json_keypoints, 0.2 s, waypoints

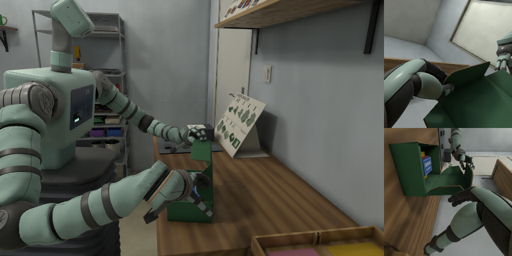R 534 -313 934, 70 21 -69, -5 97 25, 81, tips 12 -11 103, 18 89 104, 3 90 105. L 525 -30 979, 43 -85 -29, 1 32 -95, 2, tips 14 -46 100, 16 -62 105, 3 -59 105. Camera 490 -896 1276, 0 96 -27, 100 1 2
{"right": {"points": [450.2, -338.6, 1016.5, 536.0, -361.9, 921.6, 531.2, -264.6, 946.6], "thumb": [12.4, -10.7, 103.1], "index": [17.7, 89.0, 103.9], "middle": [3.3, 89.9, 105.4]}, "left": {"points": [472.9, 72.2, 1013.2, 525.1, -26.7, 968.1, 524.9, -33.8, 988.9], "thumb": [13.9, -45.9, 100.4], "index": [15.8, -61.5, 105.0], "middle": [3.1, -59.5, 105.2]}}

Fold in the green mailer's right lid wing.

{"right": {"points": [450.2, -338.7, 1016.4, 536.0, -362.0, 921.4, 531.1, -264.7, 946.5], "thumb": [12.5, -10.1, 103.0], "index": [17.6, 89.7, 104.2], "middle": [3.3, 89.9, 105.3]}, "left": {"points": [476.2, 71.6, 1017.1, 527.7, -26.8, 969.9, 529.4, -34.1, 993.6], "thumb": [13.9, -43.0, 100.4], "index": [15.8, -62.5, 105.0], "middle": [4.1, -60.5, 105.2]}}
